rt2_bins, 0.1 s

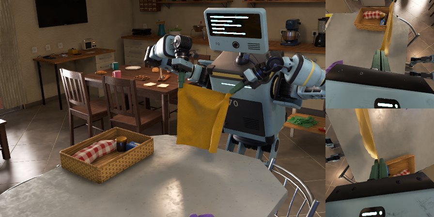R 468 -126 1256, 37 20 -91, 92 0 38, 2. L 469 141 1269, 27 -72 -64, -95 -7 -31, 2. Base. Camera 1781 793 1685, -74 -59 -32, -61 79 -3

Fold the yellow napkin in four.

0 128 129 128 128 128 128 255 128 127 128 124 144 148 255 128 128 128
